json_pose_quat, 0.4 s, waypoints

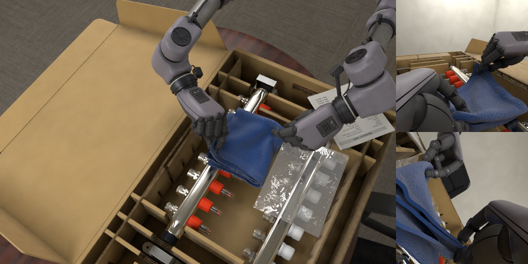R 681 -24 144, 55 35 -76, 2 90 43, 0, tips 14 47 124, 22 63 126, 5 45 62, -12 43 56, -28 40 51. L 561 97 129, 6 -64 -77, -98 12 -18, 0, tips 11 -44 123, 22 -60 125, 5 -45 63, -12 -43 56, -28 -40 51. Base. Camera 974 193 883, -36 -31 -88, -53 84 -8
{"right": {"position": [0.681, -0.024, 0.144], "rotation": [0.277, 0.069, 0.936, 0.207], "gripper": 0.000, "thumb": [0.014, 0.047, 0.124], "index": [0.022, 0.063, 0.126], "middle": [0.005, 0.045, 0.062], "ring": [-0.012, 0.043, 0.056], "little": [-0.028, 0.040, 0.051]}, "left": {"position": [0.561, 0.097, 0.129], "rotation": [0.191, 0.600, -0.724, 0.281], "gripper": 0.000, "thumb": [0.011, -0.044, 0.123], "index": [0.022, -0.060, 0.125], "middle": [0.005, -0.045, 0.063], "ring": [-0.012, -0.043, 0.056], "little": [-0.028, -0.040, 0.051]}, "base": [0.000, 0.000, 0.000]}

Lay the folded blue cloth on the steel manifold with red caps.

{"right": {"position": [0.683, -0.023, 0.146], "rotation": [0.279, 0.068, 0.935, 0.207], "thumb": [0.016, 0.057, 0.120], "index": [0.021, 0.050, 0.122], "ring": [-0.012, 0.042, 0.056]}, "left": {"rotation": [0.190, 0.599, -0.724, 0.285], "thumb": [0.016, -0.052, 0.120], "index": [0.021, -0.050, 0.121]}}
